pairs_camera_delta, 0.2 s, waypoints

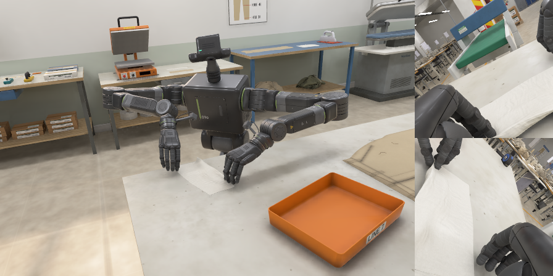R -122 104 1144, 1 97 23, 20 22 -96, 33, tips 15 20 124, 21 69 125, 4 69 125, -12 69 122, -27 71 109. L 72 134 1040, -32 91 27, 77 8 64, 0, tips 14 -36 125, 21 -51 126, 4 -51 126, -13 -47 122, -27 -48 109. Camera 1407, -6 -92 -39

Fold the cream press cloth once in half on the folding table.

R: position x=+1 y=+2 z=-3 rotation rx=+1.8 ry=-3.5 rz=-1.0 grip=+7 thumb thumb_x=+0 thumb_y=-6 thumb_z=+1 index index_x=+0 index_y=+0 index_z=+0 middle middle_x=+0 middle_y=+0 middle_z=+0 ring ring_x=+0 ring_y=+0 ring_z=+0 little little_x=+0 little_y=+0 little_z=+0 | L: position x=+0 y=+0 z=+0 rotation rx=+0.0 ry=+0.1 rz=+0.0 thumb thumb_x=+2 thumb_y=-17 thumb_z=-6 index index_x=-1 index_y=+10 index_z=-4 middle middle_x=+0 middle_y=+6 middle_z=-3 ring ring_x=+0 ring_y=-1 ring_z=+0 little little_x=+0 little_y=+0 little_z=+0
